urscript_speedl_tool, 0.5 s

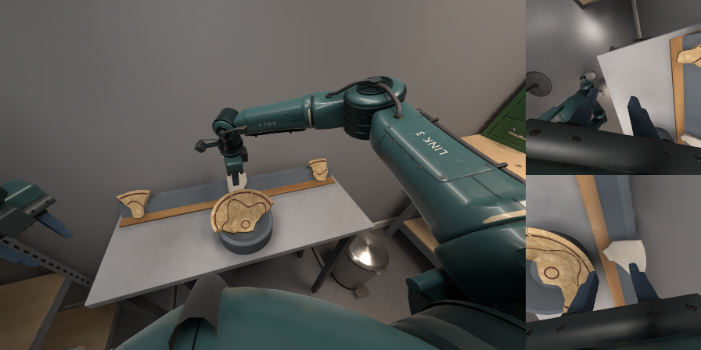R -96 401 440, -5 98 18, -26 -18 95, 47. L -406 320 155, 1 100 0, 25 -1 97, 47. Base. Head -15 42. Camera 532, 0 67 74, 100 0 0

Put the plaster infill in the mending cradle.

speedl(in_tool([-0.012, 0.080, 0.087, 0.00, 0.00, 0.00]), a=5) # right
rq_move(146) # right
speedl(in_tool([0.000, 0.000, 0.000, 0.00, 0.00, 0.00]), a=5) # left
rq_move(147) # left
set_base([0.000, -0.001, -0.001])
set_head([0.00, 0.00])
